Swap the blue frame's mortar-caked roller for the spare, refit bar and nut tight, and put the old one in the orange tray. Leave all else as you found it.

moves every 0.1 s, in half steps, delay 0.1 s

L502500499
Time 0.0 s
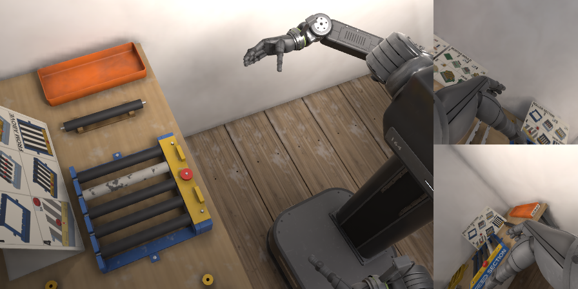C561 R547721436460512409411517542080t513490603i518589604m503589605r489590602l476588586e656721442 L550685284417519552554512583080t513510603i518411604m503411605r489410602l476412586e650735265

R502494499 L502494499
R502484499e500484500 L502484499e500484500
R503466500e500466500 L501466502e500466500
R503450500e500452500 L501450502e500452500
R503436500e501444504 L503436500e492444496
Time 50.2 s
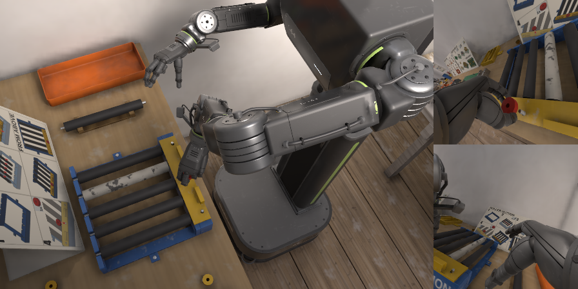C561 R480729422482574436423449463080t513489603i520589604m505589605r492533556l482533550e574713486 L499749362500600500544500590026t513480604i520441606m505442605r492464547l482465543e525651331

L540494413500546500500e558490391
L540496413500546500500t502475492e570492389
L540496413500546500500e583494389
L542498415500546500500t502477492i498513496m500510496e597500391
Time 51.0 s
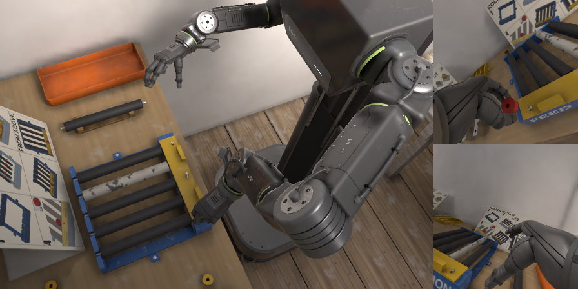C561 R480729421482574436423449463080t513489603i520589604m505589605r492533556l482533550e574713486 L512748333500600500584500554026t513480604i520441605m505442605r492464547l482465543e555650296

L531574436500526500500e598566459
L525594454500514500500e576588482
L516598472e554594500
L510586484e540584508
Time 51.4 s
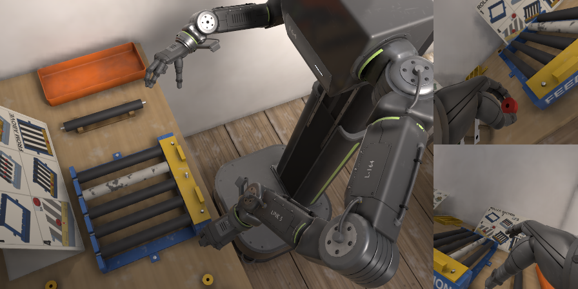C561 R480729421482574436423449463080t513489603i520589604m505589605r492533556l482533550e574713486 L517760323501600500591499541026t512480604i520441605m505442605r492464547l482465543e570662292

L507566492500500503500e526568513
L504548499e514548511
Le506528508
L501512504
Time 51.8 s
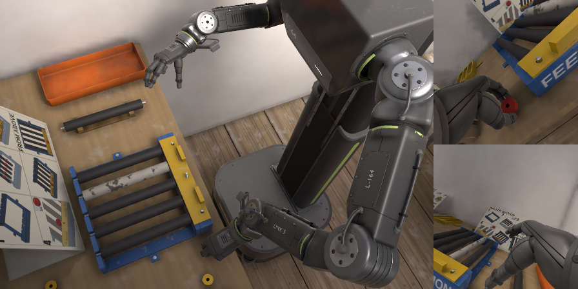C561 R480729421482574436423449463080t513489603i520589604m505589605r492533556l482533550e574713486 L518771321500600500591500541026t512480604i520441605m505442605r492464547l482465543e573671293

hold
hold
hold
hold
hold
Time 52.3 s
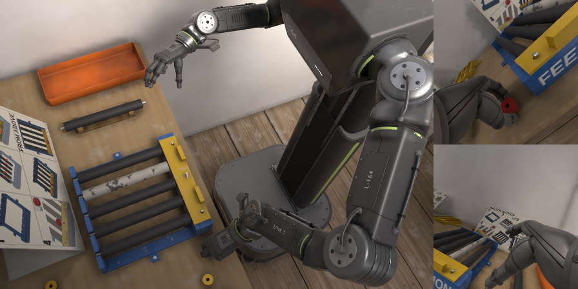C561 R480729421482574436423449463080t513489603i520589604m505589605r492533556l482533550e574713486 L518772321500600500591500541026t512480604i520441605m505442605r492464547l482465543e573672294

hold
L500500503
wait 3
R506506485503500495500t500503501i500494501m500497500e498504494 Lt502484496i499509498m501507498
R510514468507502489500t500509501i500488501m500491500e493508488 Lt500495499i500503499m500502499
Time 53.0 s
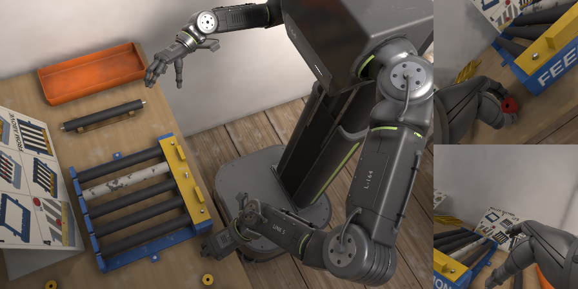C561 R480729421482575436423449463080t513489603i520589604m505589605r492533556l482533550e574713486 L518772322500600500591500541026t512480604i520441605m505442605r492464547l482465543e573672294

R515520449512502483500t500512501i500486501m500488500e488512476 Lt500501500i500499500m500499500
R520526435515504477500t500511500i500489500m500488500e485516466 L501496502t500501500i500498500m500499500
R522528425518504475500t500511500i500489500m500488500e480518457 L501476502t500501500i499498500m500498500e514492491
R522532423520504474500t500512500i500495500m500488500e475520453 L501450502t500502500i499498500m500498500e529480484
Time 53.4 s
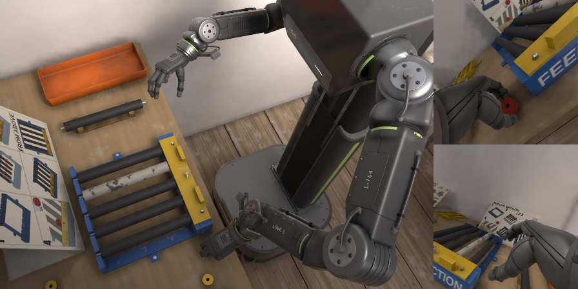C561 R483734413489580441417460461058t513503605i520572606m505576605r492533556l482533550e571716481 L518772322500600500591500541030t512482604i520439605m505440605r492464547l482465543e573672293

R524532421520504474500t500507500i500496500m500495500e469520453 L501416504t500507500i500494500m500493500r500500501l500500501
R524532421520504474500t500505500i500497500m500496500e465520454 L497394513504500502500t500509500i500492500m500491500r500501504l500501503
R524532421518504475500t500503500r500500499e456518456 L486396540515500506500m500493500r500503504l501503504
R522532423518504475500t501514498i500492499m500492498r500500498l501501498e450518458 L476416571527500511500i500497500r500501504l500501503
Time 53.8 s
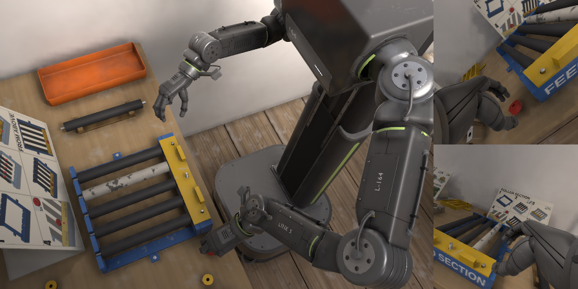C561 R487740399501587451412478459042t513512605i520566606m505567605r492533556l482533550e566719473 L517758323499600501591500541044t512489604i520432605m505432605r492465549l482466545e579664289

R520536427518502475500t500502500i500498500m500498500r500501500l501500500e444514463 L466444597535500515500t501501500m501499500r500499503
R518538434517502476500t500497500i500502500m500501500r500500501e440510471 L461464611539500517500r500500503l500500501
R515540452513502481500i500504500r500500501l500500501e446506487 L460482615542500517500r500500502l500500501
R510542468508502488500e454502501 L462494608539500517500l500500501
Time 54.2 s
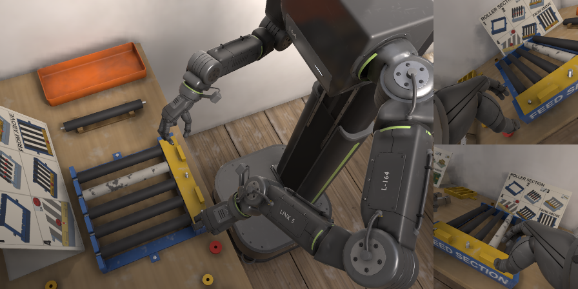C561 R491746387513591461409495459037t513515604i520565605m505565605r492534556l483533550e557721467 L511749339491597520591500541048t513491604i520430605m505430605r492465553l482467547e576666291

R507540487e466500512 L473514581531500513500r500500501l500500501
R505538496e477498516 L485534551520500509500l500500501
R503534500e481498518 L495544525l501500501
R501530502e484498515 L499544511r500501501l501500502
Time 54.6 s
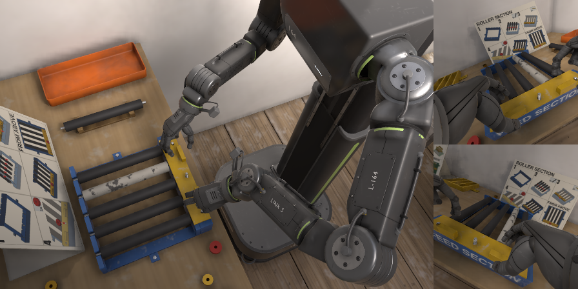C561 R492753384516592463408500460040t513513604i520566605m505566605r492534556l482533550e552721469 L506751352484592536591499541048t513491604i520430605m506430605r492465555l482467548e573673294

R501520502 L501530502
hold
hold
hold
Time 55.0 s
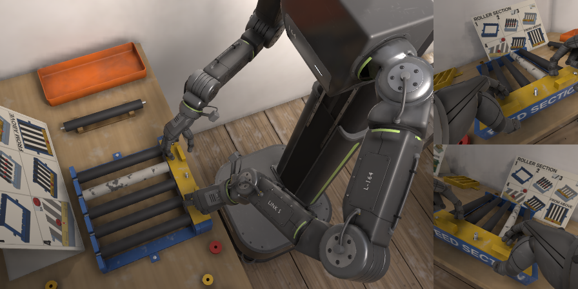C561 R492756384516591463408500460040t513513604i520566605m505566605r492534556l482533550e551721471 L506756353483591537591500541048t513491604i520430605m506430605r492466556l482467550e573676295

L501500502
hold
Rt500506500i500495500m500495500 Lt500495500i500505500m500505500
hold
R501500502i500495500 Lt500495500i500505500
Rt500504500i500495500m500496500 Lt500496500i500505500m500504500
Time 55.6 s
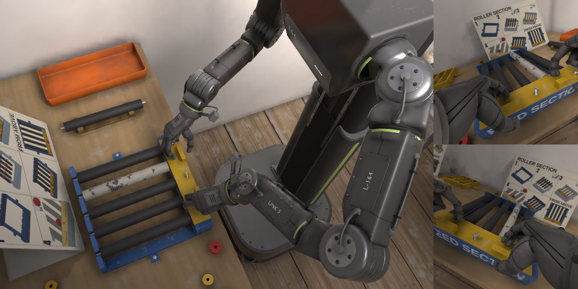C561 R492756384516591463408500460031t513517604i520562605m505561605r492534556l482533550e551721471 L506757353483591537591500541040t513487604i520435605m506434605r492466556l482467550e573676295

Rt500504500i500496500m500496500 Lt500496500i500505500m500504500
Ri500495500m500496500 Lt500496500i500505500m500504500
Rt500504500i500495500m500496500 Lt500496500i500505500m500504500
Rt499504500i500495500m500496500 Lt500496500i500506500m500504500
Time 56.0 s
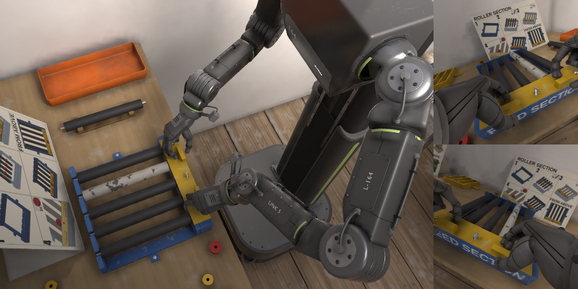C561 R492757384516591463408500460022t513521604i520556605m505557605r492534556l482533550e551721471 L506757353483591537591500541030t513483605i520441605m506439605r492466556l482467550e573676295

Rt499504500i500495500m500496500 Lt500496500i500506500m500504500
Rt500504500i500495500m500496500 Lt499496500i500506500m500504500
Rt500504500i500495500m500496500 Lt499495500i500506500m500504501
Rt500504500i500497500m500496500 Lt500495500i500505500m500504501
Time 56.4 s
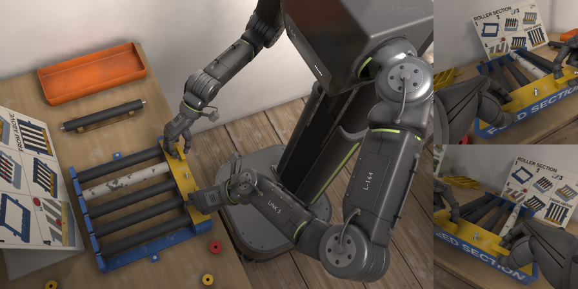C561 R492757384516591463408500460012t513526604i520550605m505552605r492534556l482533550e551721471 L506757353483591537591500541020t513478605i520448606m506444605r492466556l482467550e573676295

Rt500502500i500499500m500501500 Lt500495500m500505500
Rt502516494i498492497m500494497r500500499l500500499 Lt500495500i500501500m500506500
Rt504529486i497485493m499488493r500500497l500500498 Lt500495500
Rt504531483i497483491m499486492 Lt501493498i499506498m500503498
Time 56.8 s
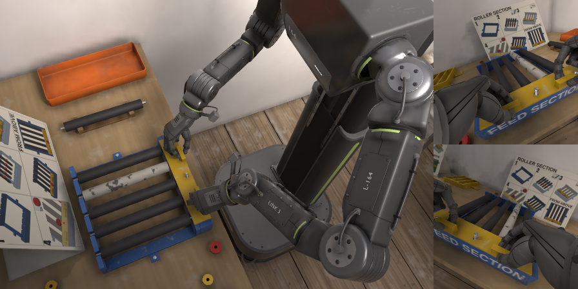C561 R492757384516591463408500460007t513529604i520549606m505549604r492534555l482533550e551721471 L506757353483591537591500541010t513473605i520450606m506450606r492466556l482467550e573676295

Rt504529485i497482492m499486493l501500498 Lt502480492i498513495m499509495r500500498l500500498
Rr500500498l501500498 Lt503473487i497517493m499512493
Rt503528486i495484493m500487494r500500498 Lt503477489i497514494m499510495r500500497
Rt504527487m501488494r500500498l500500498 Lt502477490i496515494m499511495l501500498
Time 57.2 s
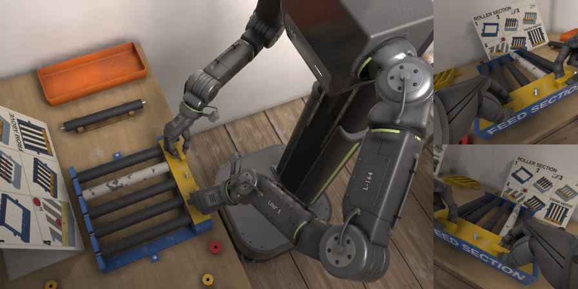C561 R492757384516591463408500460006t512530604i518548605m504549604r492534552l483533547e551721471 L506757353483591537591500541006t513471604i522452606m506451605r492466554l482467548e572676295

Rt504525489i499485494m500489495r500500498l500500498 Lt502479491i496514494m499510495r500500498
Rt504523489i501486494m499490495r500500498 Lt502480492i497514495m499509496r500500498l500500498
Rt503522491m499491496r500500498l500500498 Lt502481493i497512496m500508497r500500498l500500498
Rt502521491i500487495r500501498 Lt501483494i497511496m500507497r500500498
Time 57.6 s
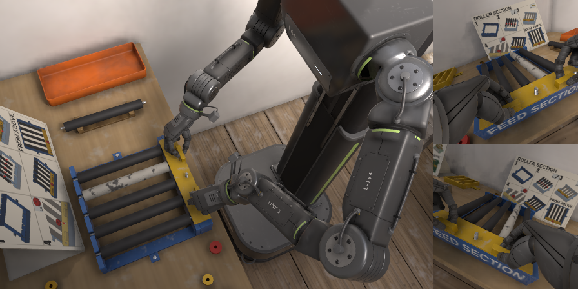C561 R492757384516591463408500460006t513529604i518548605m505549604r492533550l482533545e551721471 L506757353483591537591500541007t513471604i521452606m505452605r492467551l482467546e573676295

R501496502t502520492i499488495m500492496l500501499 L503496503t501485495i497510496m500506497r500500498l500500498
R501482502t501519493i498489496l500501499e484498508 L503484503t501487496i498509497m499504498r500500498
R501466502t501518493i498490496m499493497r499501499 L501468502t501489496i498508497m499503498r500499498l500499498
R502452499l500501499 L502452499t501490497
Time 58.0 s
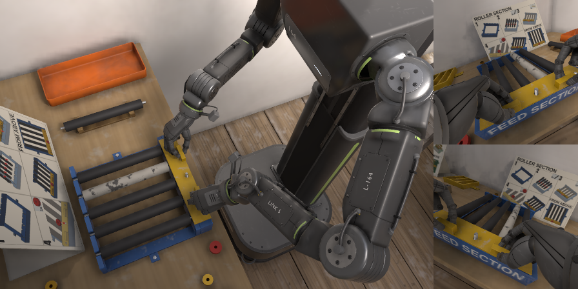C561 R492755384516592463408500460006t513529604i520548605m506548604r492535548l482534543e550720472 L506755353483591537591500541007t513472604i520452606m505451605r492466548l482466544e573675295

R501448489t501517493m499494497e473500496 L502448490i498508497
R501462460t501518493m500493497r500501499e461502475 L501462460t501487496i498509497r499499499l500499499
R499480429i498489496e443502456 L497480430t501485494i498510496m500505498
R496494406t501520492m500492496e434498441 L496494406t502484494
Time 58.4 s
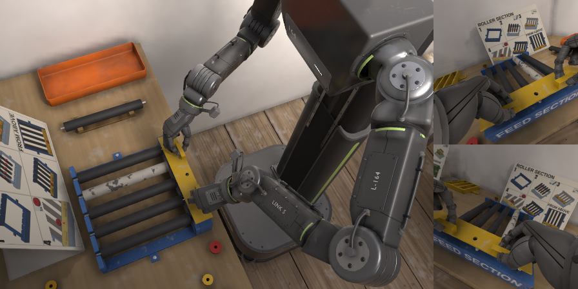C561 R492748378516592463408500460006t513529604i520548605m505549605r492536547l482535543e544721468 L506748347483591537591500541007t512472604i520452606m505452604r491465547l482465543e576669292

R495500396e426492434 L495500396r500499500
R495500396e423488431 L495502393t502482494i498511496m500505498
R496504400t501519493e429484431 L496504400t502481493i498512495m500506497r500499500
R498512422e451486439 L497514420
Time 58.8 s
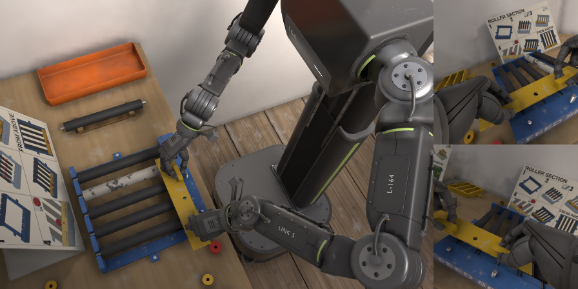C561 R491749360516592463408500460006t513529604i520548606m506549604r492536547l482535543e532719457 L505749329484591538591500541007t512472604i520452606m506452605r492464547l482465542e583664288

R499524444 L499524444t502482493
R500530472t501518493i499490496m499493497 L500530472t502483494i498511496m499505498
R500530490 L501530489
R500520500 L503520500
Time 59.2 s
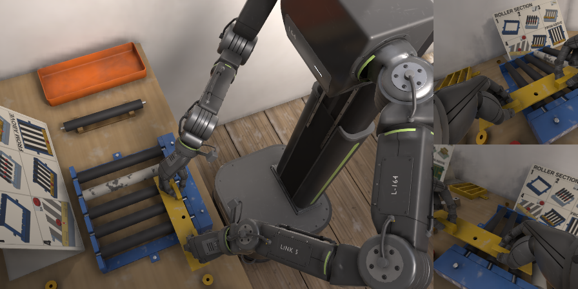C561 R491754353516592463408500460006t513529604i521548606m506549605r492536547l482535543e530718451 L505753322484591538591499541007t513472604i520452606m505452605r491464547l482465542e584665289

Rt501517494m499494497 L501510502
Lt502485495m500504499
Rt501516494i497491496 Li498510496
Lt501486495
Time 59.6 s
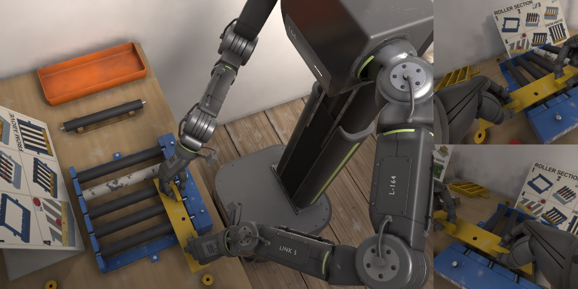C561 R491755353516592463408500460007t513529604i520548605m505549604r492536547l482535543e530718451 L505755321483591537591500541007t513472604i520453606m505452605r491464547l482465542e584666289

Lm500503498
Rt501509498i500495499m500497499 Lt501488496i498509497m500502499
Rt501500500i501500500m500499500
Rt500499500i501501500m500501500 Lt501486495i498510496m500503499
Rt500499500i500502500m500502500
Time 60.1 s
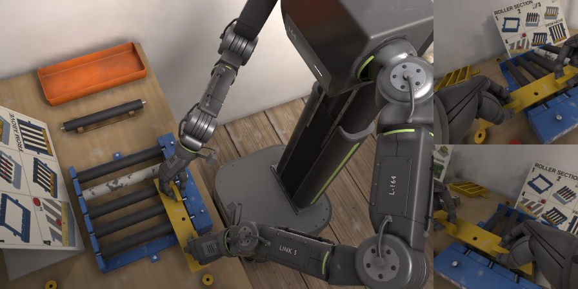C561 R491755353516592463408500460010t513527605i520549606m506549605r492536547l482535543e530718451 L505755321483591537591500541007t513472604i521452606m506451605r491464547l482465542e584666289

R501500502t500499500i500502500m500503500
Rt500498500i500503500m500503500 Lm499503499
Rt500492499i500509500m500508500r500500502l500499503
Rt500487499i500514499m500513500r500499503
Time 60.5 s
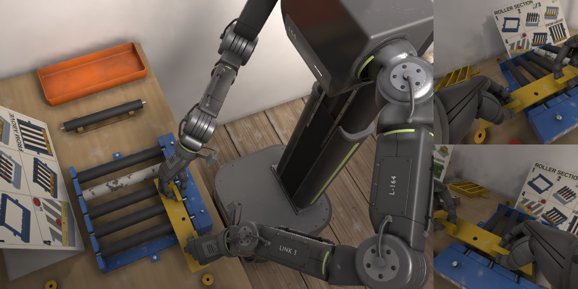C561 R491755353516592463408500460017t513524605i520553606m506554605r492536547l482535543e530718451 L505755321483591537591500541007t513472604i521453606m505451605r491464547l482465542e584666289

Rt500489500i500513500m500512501r500498506l500499505
Rr500500504 Lt502485495i497510496m500504499
Rm500503500r500500503
Rr500500502l500500501 Li497511496m500504498
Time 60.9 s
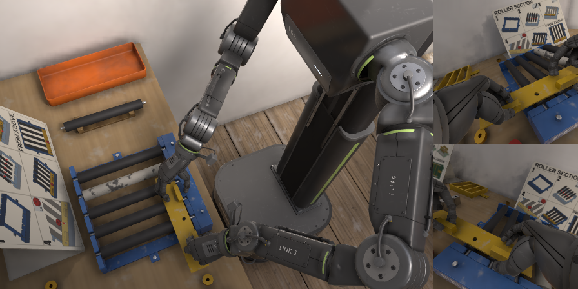C561 R491755353516592463408500460040t512513605i520566606m506566606r492535553l482534548e530718451 L505755322483591537591500541007t513472604i521453606m505452605r491464547l482465542e584666289

Rl500500501
Rr500500502
hold
Rr500500501l501499501 Lt501486496i497510496m500503499
R501488504
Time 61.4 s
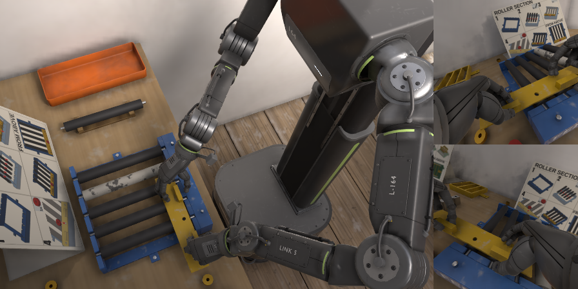C561 R491755353516592463408500460041t513512605i520566606m506566605r492534555l481534549e530718451 L505755321483591537591500541007t513472604i521453606m505452605r491464547l482465542e584666289

R501468504
R500452503e483494501 Lt502487496m500502499
R501444502e467490504 Lt502488496i499509496
R501452502e464488506 Lt502489497i499508497m500501500
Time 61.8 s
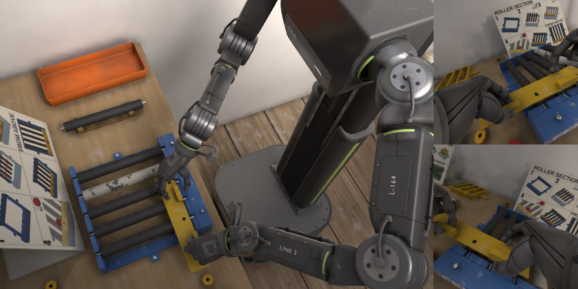C561 R491750353516591463408500460041t513512605i520566606m506566605r492534555l482533550e528717451 L505755321483591537591500541007t512472605i520453606m506451605r491464547l482465542e584666289

R503470503 Lt501490497
Lt501489497i498509497
hold
L503498503t501490497
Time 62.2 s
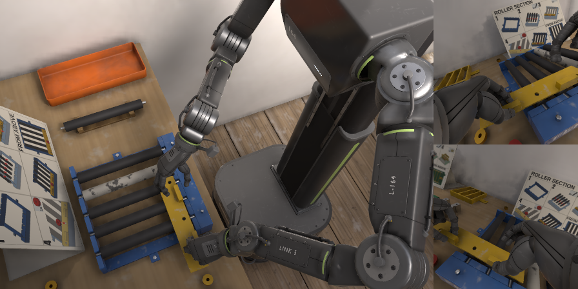C561 R491745353516592463408500460041t513512605i520566606m506566605r492534555l482533550e525716452 L505755322483591537591500541008t513472605i521452606m506451606r491464547l482465542e584666289

Lt501491497i498508497
Lt501492497l500500501
Lt501493498i498507497r500500501
R500498503 Lt501492497
Lt502488496i498509496m499503498
Lt502485495i498510496m499504498r500500499
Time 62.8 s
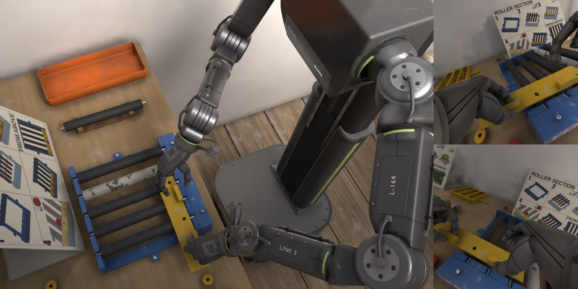C561 R491745353516592463408500460041t513512605i520566606m506566605r492534555l482533550e525716452 L505755322483591537591500541008t513472604i520452606m506451605r492464548l481465543e584666289

Lt502482494i497512496m499505498
Lt503479492i497513495m500507497
hold
Lt503481492m500506497
Lt502483494i496512495m499505498l500500499
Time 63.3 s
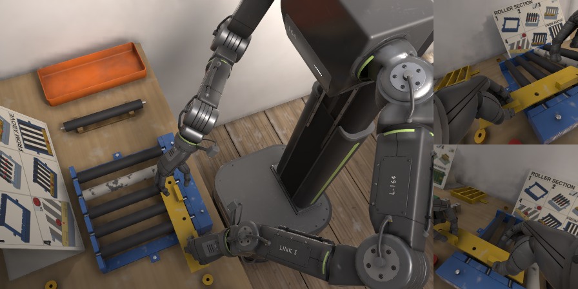C561 R491745353516592463408500460041t513512605i520566606m506566605r492534555l482533550e525716452 L505755322483591537591500541007t513472604i521453606m506452605r492464547l481465543e584666289

Lt502485494i496511495m499504498
Lt502486495
Lt502487496i498510496m500503499
R498500504501496502500 Lt502485495
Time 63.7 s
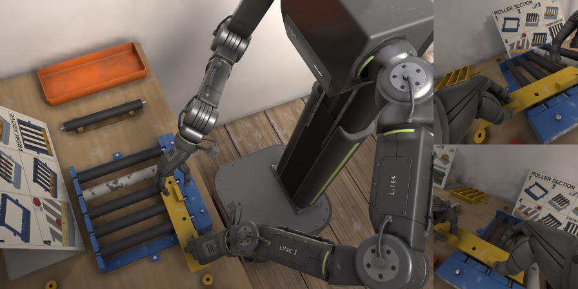C561 R491745353516592463408500460041t513512605i520566606m506566605r492534555l482533550e525716452 L505755322483591537591500541007t512472604i519453606m505452605r492464547l481465542e584666289

R495502507507488505500e496498498 Lt503483494i498511496m500504498
R489506509510478510500e496498498
R486510511514468514500e497498497 Lt502484495
R480514514518458519500e495498497
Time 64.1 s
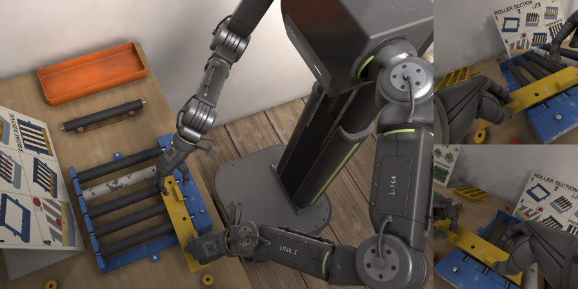C561 R489746354516593468412498452041t513512605i520566606m506566605r492534555l482533550e524716452 L505755322483591537591500541007t512472604i519452606m505451605r492464547l481465542e584666289

R475514517520448525500e493498495
R470516520522440531500e492498496 Lt502485495i499511496
R464514522522434534500e492496496 Lt502486495i499510496m500503499
R456514523522430539500e491496495 Lt502487496
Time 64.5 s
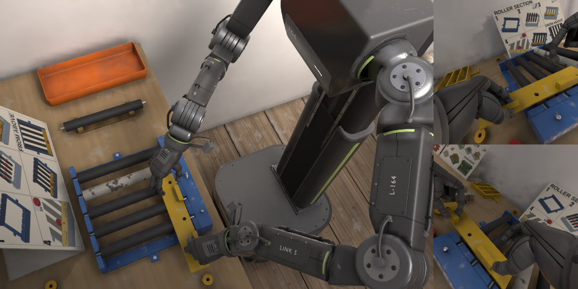C561 R485749357509598483431494428041t513512605i520566606m506566605r492534555l482533550e523716451 L505755322483591537591500541007t512472604i520453606m505451605r492464547l481465542e584666289

R452512523520426543500e491496495 Lt502488496
R449510523517426546500e491496495 Lt502489496i498509496m500502499
R446506523513426548500e491494495
R444504520510428551500e491494495
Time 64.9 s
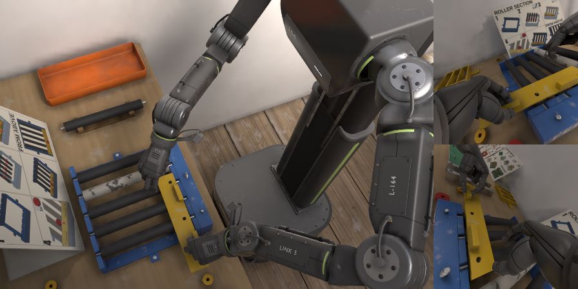C561 R476751360489599494470491405041t513512605i520566606m506566605r492534555l482533550e522715451 L505755322483591537591500541008t513472604i521453606m506451605r492464547l481465542e584666289

R443502518507432553500e491494495 Lt502485495i497511496m499504498
R444498517504438553500e492496496 Lt502481493i497512495m499506497
R447496517503444552500e492496496 Lt503480492i497513494
R453494515502452547500e493496495
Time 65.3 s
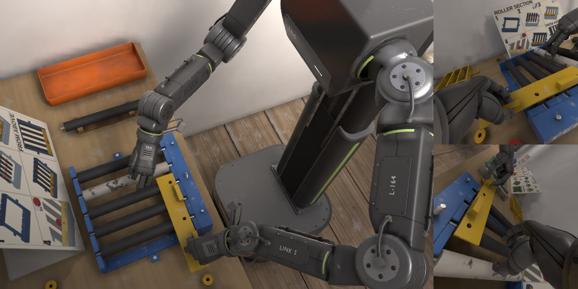C561 R465751363463592488511491401041t513512605i520566606m506566605r492534555l482533550e520714450 L505755322483591537591500541007t513472604i521453606m505452605r492464547l481465542e584666289

R459494513503460542500e493496495
R466494509501468536500e493498495 Li495514494
R474496509500476528500e495498497
R482496507500484518500e496498498
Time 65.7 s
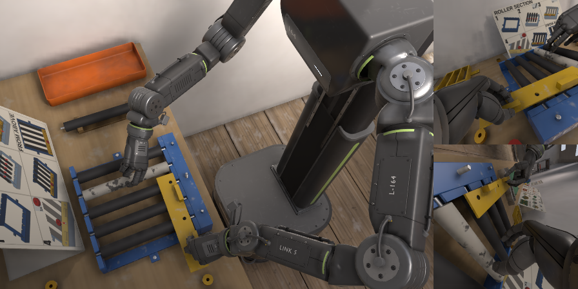C561 R458750364446581478535498407041t513512605i520566606m506566605r492534555l482533550e520714450 L505755322483591537591500541007t513471604i520453605m505451605r492464547l481465542e584666289

R491496505499492511500e497498497 Lt503481493i498513495
hold
hold
hold
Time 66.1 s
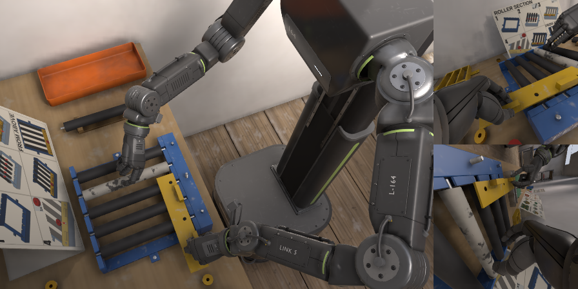C561 R455750364442578474540500408041t513512605i520566606m506566605r492534555l482533550e520714450 L505755322483591537591500541007t512471604i518452606m505451605r492464547l481465542e584666289

R501502502 Lt503483494m500505498
R501518502e490496503 Li499512495
R501534502e484494508 Lt503484494
R501548504e478492510 Lm500504498
R501554504e475490510 Lt503485495
